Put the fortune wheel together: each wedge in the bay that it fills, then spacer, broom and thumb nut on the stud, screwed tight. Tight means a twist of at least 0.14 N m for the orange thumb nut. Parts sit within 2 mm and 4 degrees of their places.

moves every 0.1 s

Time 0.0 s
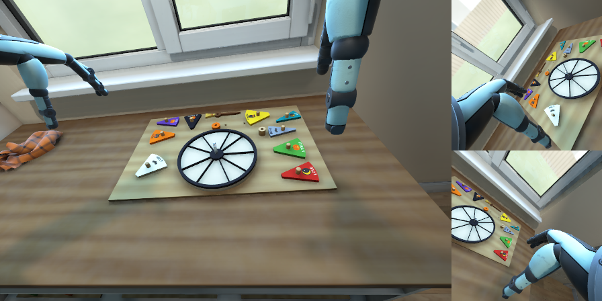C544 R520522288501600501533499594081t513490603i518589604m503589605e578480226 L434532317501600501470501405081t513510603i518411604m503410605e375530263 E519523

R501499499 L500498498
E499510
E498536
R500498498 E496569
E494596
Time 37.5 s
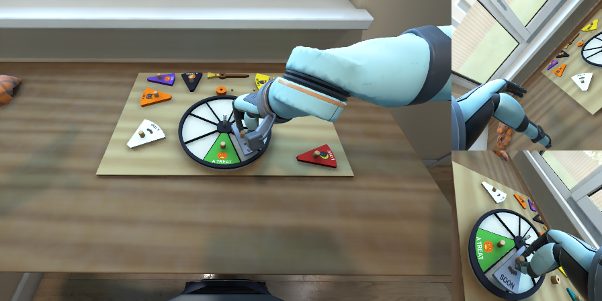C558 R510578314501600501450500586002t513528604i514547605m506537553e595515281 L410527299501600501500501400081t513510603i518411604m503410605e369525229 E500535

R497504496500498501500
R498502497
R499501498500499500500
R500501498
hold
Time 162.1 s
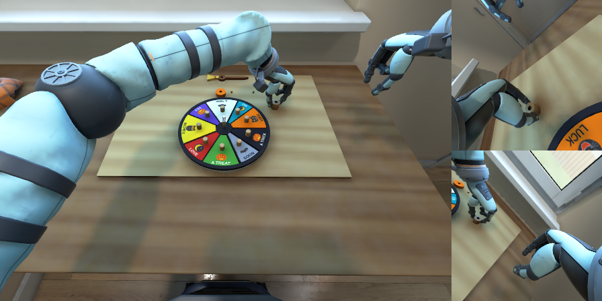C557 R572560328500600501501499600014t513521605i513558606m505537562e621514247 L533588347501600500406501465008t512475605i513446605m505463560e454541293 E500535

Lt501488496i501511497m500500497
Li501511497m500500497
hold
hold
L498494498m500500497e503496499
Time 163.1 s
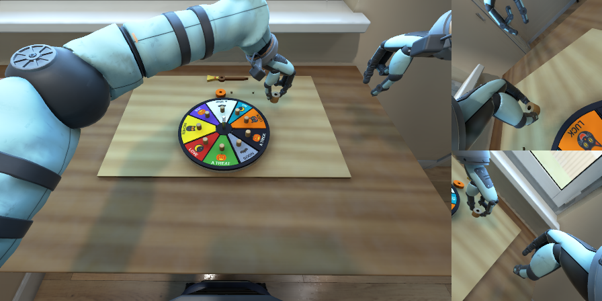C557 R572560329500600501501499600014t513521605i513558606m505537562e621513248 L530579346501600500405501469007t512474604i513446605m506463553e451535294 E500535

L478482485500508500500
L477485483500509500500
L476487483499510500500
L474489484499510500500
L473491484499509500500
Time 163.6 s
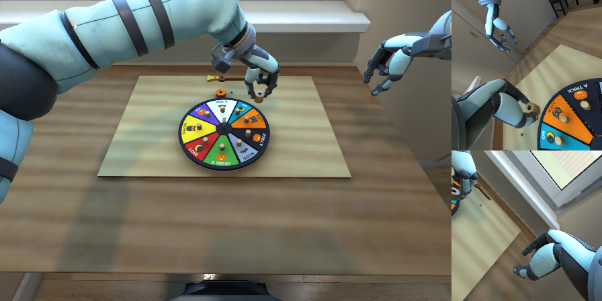C557 R572560329500600501501499600014t513521605i513558606m505537562e621513248 L517572337502600501401502486007t512474604i513446605m506463553e435532294 E500535

L473491483499509500500e475498497
L473492482499509500500
L474493483499508500500
L475496484499507501500
L478498485499505501500
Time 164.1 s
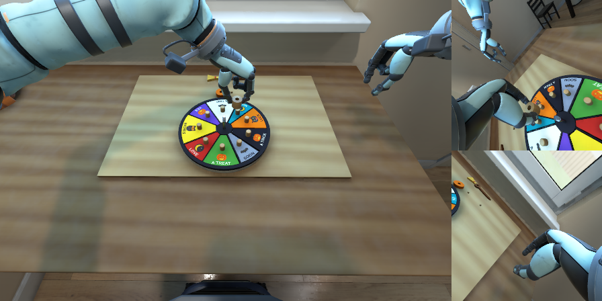C557 R572561329500600501501499600014t513521605i513558606m505537562e622514247 L504570329501600500400501500007t512474604i513446605m506463553e421532291 E500535

L481501487499503500500
L484503489500503500500
L489502492
L493501495499501500500
L496501497
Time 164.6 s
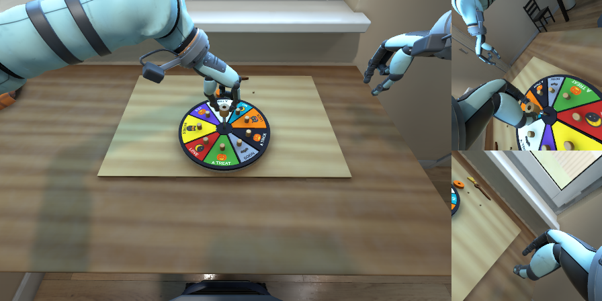C557 R572560329500600501501499600014t513521605i513558606m505537562e621513247 L498571325502600500400502503007t512474604i513446605m506463553e413532289 E500535

L498502498
hold
L500500499
hold
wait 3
L499499498
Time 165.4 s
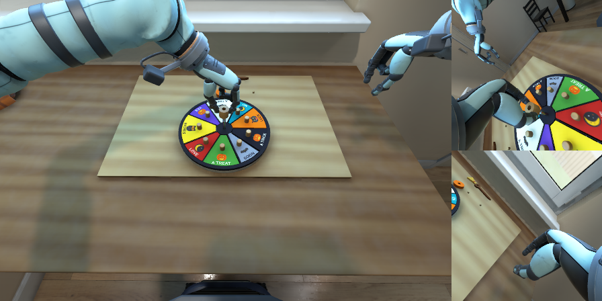C557 R572561329500600501501499600014t513521605i513558606m505537562e622514247 L498573324502600499400502503007t512474604i513446605m506463553e413534289 E500535

hold
L499499498
hold
L500499498
hold
L499500499
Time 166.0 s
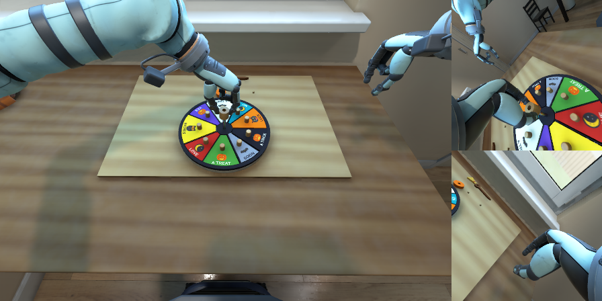C557 R572561329500600501501499600014t513521605i513558606m505537562e622514247 L499573324502600499400502503007t512474604i513446605m506463553e413534289 E500535

L499500499
L499500499
L499500499
L500500499
L500501499
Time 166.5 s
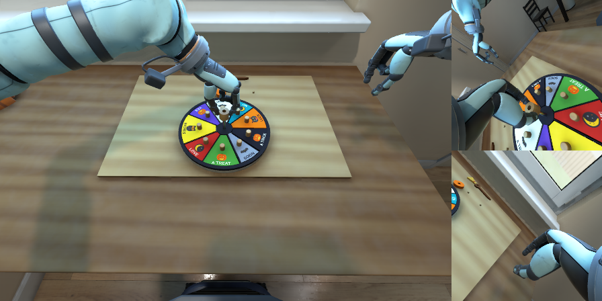C557 R572561329500600501501499600014t513521605i513558606m505537562e622514247 L499574324502600499400502503007t512474604i513446605m506463553e413535289 E500535

L499501498
L499501498
L499502499
L499503499
L499503499
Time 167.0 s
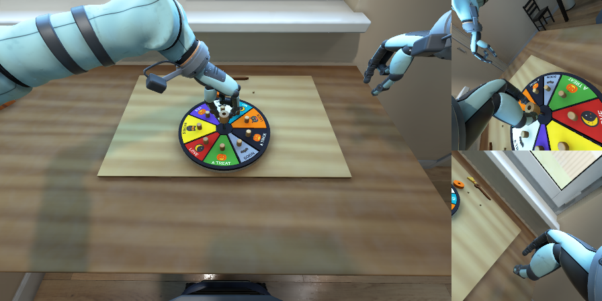C557 R572561329500600501501499600014t513521605i513558606m505537562e622514247 L498576324502600499400502503007t512474604i513446605m506463553e413536289 E500535

L499504499
L499504499
L499498499
hold
hold
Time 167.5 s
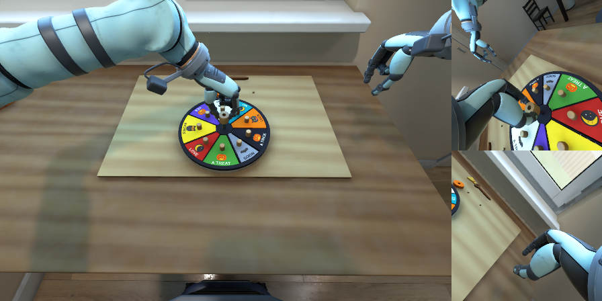C557 R572561329500600501501499600014t513521605i513558606m505537562e621514247 L498577324502600499400502503007t512474604i513446605m506463553e413536289 E500535

hold
hold
hold
hold
hold
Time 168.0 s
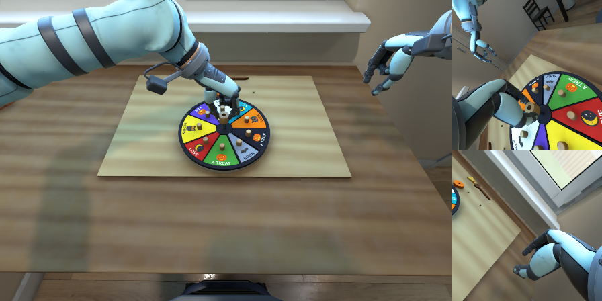C557 R572561329500600501501499600014t513521605i513558606m505537562e621514247 L498577324502600499400502503007t512474604i513446605m506463553e413536289 E500535

L499499499
hold
L498500499
hold
L499500499
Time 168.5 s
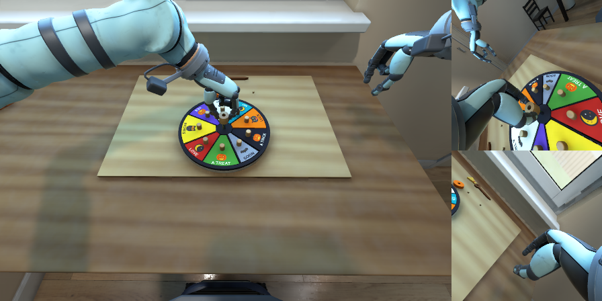C557 R572560329500600501501499600014t513521605i513558606m505537562e621513247 L498576324502600499400502503007t512473604i513445605m506463553e412536289 E500535

L499500498t501490497i502512496m500499499
hold
L499499499
L500500499
hold
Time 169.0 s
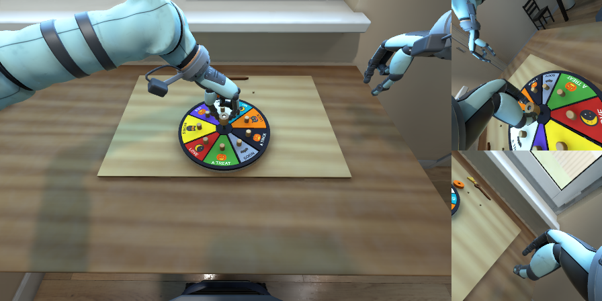C557 R572561329500600501501499600014t513521605i513558606m505537562e621514247 L498578324502600499400502503007t512474604i513446605m506462552e413537289 E500535

L499499499
L499499500
hold
L499500499
L499500498
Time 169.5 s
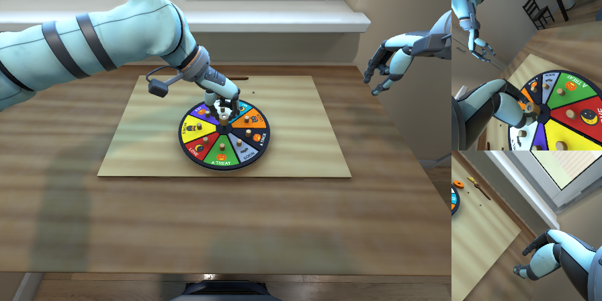C557 R572560329500600501501499600014t513521605i513558606m505537562e621513247 L498577324502600499400502503007t512474604i513446605m506462552e412536289 E500535

hold
L499499499
L499500499
hold
hold
L499499499
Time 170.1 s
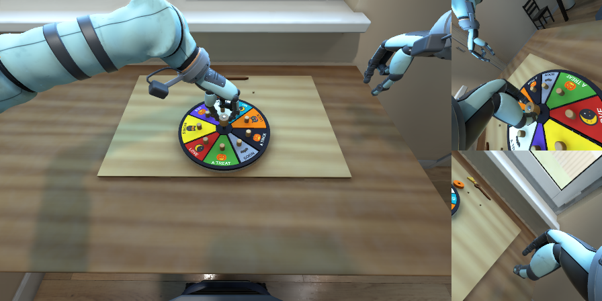C557 R572561329500600501501499600014t513521605i513558606m505537562e622514247 L498579324502600499400502503007t512474604i513446605m506462552e413538289 E500535

L499500499
hold
hold
L499499499
L499500499
hold
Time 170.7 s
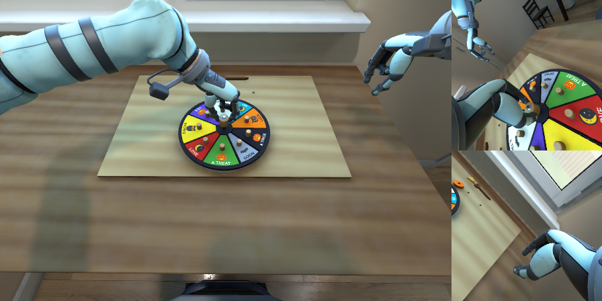C557 R572560329500600501501499600014t513521605i513558606m505537562e621513247 L498578324502600499400502503007t512474604i513446605m506462552e412537289 E500535

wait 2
L499499499
L499501499
L499503499
L499503499
L499503498
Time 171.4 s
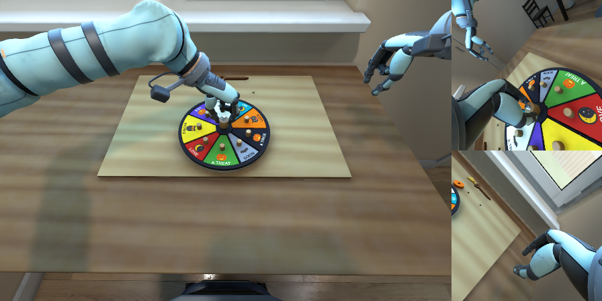C557 R572560329500600501501499600014t513521605i513558606m505537562e621513247 L498580324502600499400502504007t512474604i513446605m506462552e412538289 E500535

L499503498
L499503499
L499503499
hold
L499500498
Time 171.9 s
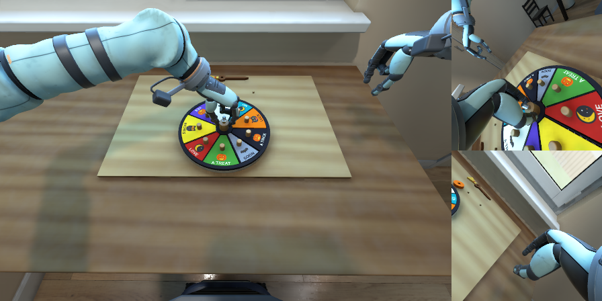C557 R572561329500600501501499600014t513521605i513558606m505537562e622514247 L498583324502600499400502503007t512474604i513446605m506462552e412540289 E500535

L499501499
hold
L498500499
L499500499
hold
L499500499
L500501499
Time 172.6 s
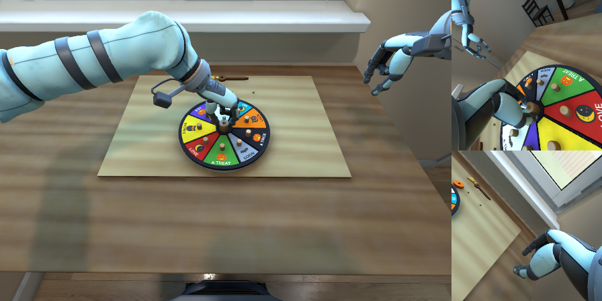C557 R572560329500600501501499600014t513521605i513558606m505537562e621513248 L498583324502600499400502503007t512474604i513446605m506462552e412540289 E500535

L499499499
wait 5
Lt502491498i501510498
Lt501496499i501504499
Lt500501500i500499500
L499499499
Lt500502500i500499500
Lt500502500i500498500
Lt500505500i500496500m500500501
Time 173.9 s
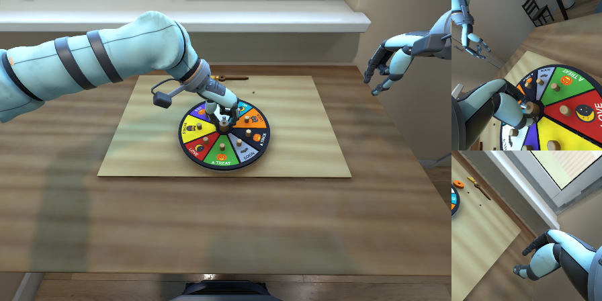C557 R572561329500600501501499600014t513521605i513558606m505537562e622514247 L498584324502600499400502503011t512476604i513443605m506462552e413541289 E500535

Lt500508500i500492500m500501504
Lt501508500i500494500m500501505
Lm500500505
Lm500500505
Lm500500502
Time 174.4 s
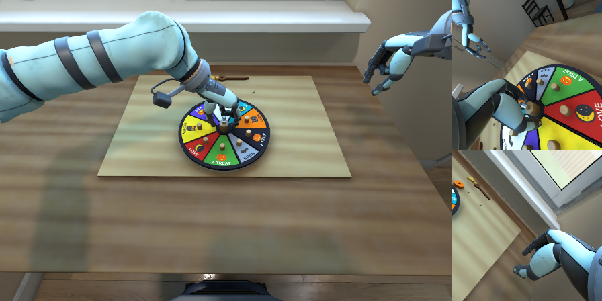C557 R572561329500600501501499600014t513521605i513558606m505537562e622514247 L498584324502600499400502503022t513485604i513436605m506463558e413541289 E500535

Lm500500503
Lm500500503
Lm499500504
Lm499500504
Lm499500505
Lm500500504
L499495498
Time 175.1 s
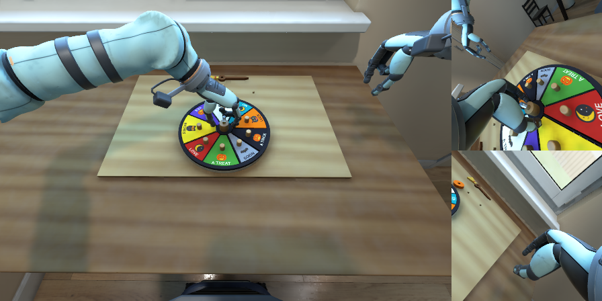C557 R572561329500600501501499600014t513521605i513558606m505537562e622514247 L498584324502600499400502503023t513485604i513436605m505464564e413541289 E500535

L499491498
L500486498
L500481499
L499479503500496500500m500500498
L498480507500490500500
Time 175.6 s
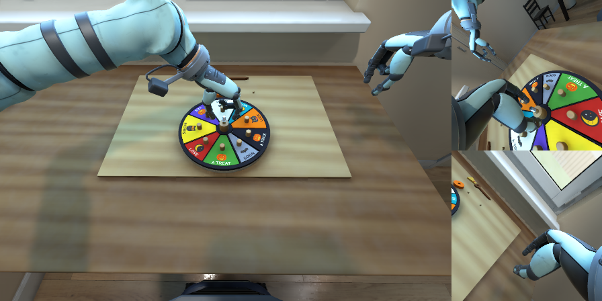C557 R572559329500600501501499600014t513521605i513558606m505537562e621513247 L498575325502600499400502501023t513485604i513436605m505464565e412536289 E500535

L498485512500486500500
L498490517501483500500m500500499
L499495519501482500500
L499498518500481500500
L499499518500481500500
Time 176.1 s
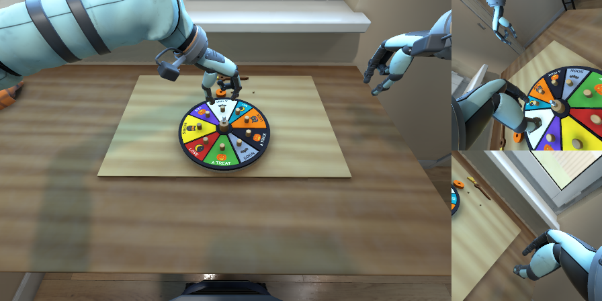C557 R572560329500600501501499600014t513521605i513558606m505537562e621513248 L497571334501600499405501470023t513485604i513436605m505463563e413530289 E500535

L498498518501481500500
L499498517501481500500
L499499518501482500500e510491502
L499499518501482500500
L500498518501481500500
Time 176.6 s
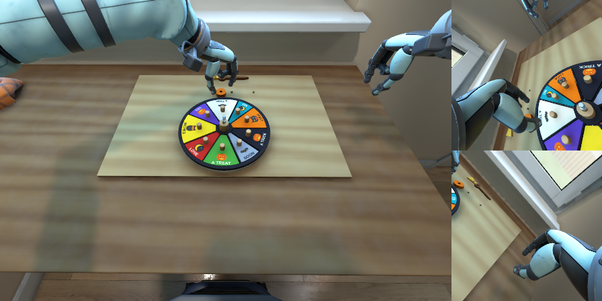C557 R572560329500600501501499600014t513521605i513558606m505537562e622514247 L497572345501600500421501438023t513485604i513436605m505463563e418526289 E500535

L500498519500481500500
L500499520500482500500
L499500519501482500500
L499501517501481500500
L499502517501481500500
